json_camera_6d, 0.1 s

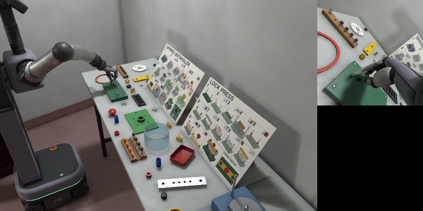R -279 -158 1695, 6 81 59, 91 -28 29, 0, tips 13 31 105, 14 47 106, 5 37 57, -8 35 51. Base. Camera 887, -2 -82 -57
{"arm": {"position": [-0.279, -0.158, 1.695], "rotation": [-0.402, -0.519, 0.755, 0.914, -0.283, 0.292], "gripper": 0.000, "thumb": [0.013, 0.031, 0.105], "index": [0.014, 0.047, 0.106], "middle": [0.005, 0.037, 0.057], "ring": [-0.008, 0.035, 0.051]}, "base": [0.000, 0.000, 0.000]}

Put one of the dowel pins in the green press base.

{"arm": {"position": [-0.278, -0.152, 1.699], "rotation": [-0.404, -0.506, 0.762, 0.912, -0.284, 0.295], "gripper": 0.000, "thumb": [0.014, 0.037, 0.103], "index": [0.015, 0.042, 0.104], "middle": [0.005, 0.037, 0.057], "ring": [-0.008, 0.034, 0.052]}, "base": [0.000, 0.000, 0.000]}
